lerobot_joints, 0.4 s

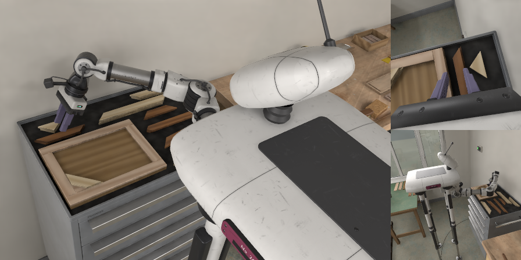R joints 30 92 -81 85 -74 77 -35, 798 225 70, -1 44 -90, 100 0 -1, 35. Torso joints 679. Base. Camera -195 521 978, 56 -49 -67, -57 -81 12
{"j1.pos": 29.6, "j2.pos": 91.7, "j3.pos": -81.4, "j4.pos": 85.1, "j5.pos": -74.0, "j6.pos": 77.3, "j7.pos": -34.9, "grip.pos": 32, "t1.pos": 679.1, "forward.pos": 0.0, "left.pos": 0.0, "turn_left.pos": 0.0}

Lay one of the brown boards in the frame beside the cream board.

{"j1.pos": 29.1, "j2.pos": 91.6, "j3.pos": -81.5, "j4.pos": 83.7, "j5.pos": -74.1, "j6.pos": 77.5, "j7.pos": -36.2, "grip.pos": 32, "t1.pos": 679.1, "forward.pos": 0.0, "left.pos": 0.0, "turn_left.pos": 0.0}
